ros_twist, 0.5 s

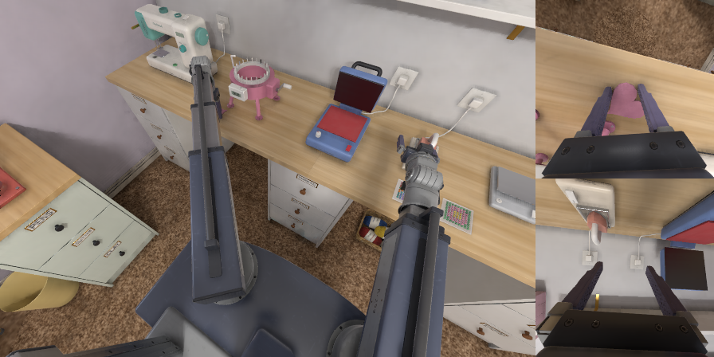R 693 -125 168, 93 7 -36, -7 100 0, 80. L 576 669 12, 0 0 -100, -33 94 0, 48. Camera 33 43 706, 45 28 -85, 52 -85 0

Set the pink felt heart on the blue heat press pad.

right_twist: {linear: {x: -0.013, y: -0.001, z: 0.053}, angular: {x: 0.00, y: -0.01, z: 0.00}}
right_gripper: {position: 0.080}
left_twist: {linear: {x: 0.000, y: 0.000, z: 0.051}, angular: {x: 0.00, y: -0.01, z: 0.00}}
left_gripper: {position: 0.046}
